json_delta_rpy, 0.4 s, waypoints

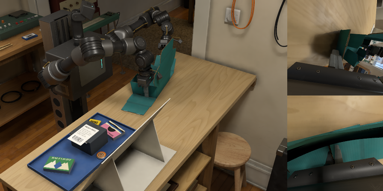R 522 -11 865, 6 1 -100, 20 -98 0, 2. L 428 306 891, 31 -64 -70, 14 -70 70, 0. Base. Camera 1380 -1245 1879, -48 67 -56, 82 57 -1

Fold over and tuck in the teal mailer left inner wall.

{"right": {"position": {"x": 1.5, "y": 0.9, "z": -10.0}, "rotation": {"roll": 0.0, "pitch": 0.3, "yaw": 0.6}, "grip": 0.00}, "left": {"position": {"x": 3.4, "y": -8.7, "z": 5.7}, "rotation": {"roll": -0.4, "pitch": 0.0, "yaw": 0.0}}, "base": {"forward": 0.1, "left": 0.0, "turn_left": 0.0}}
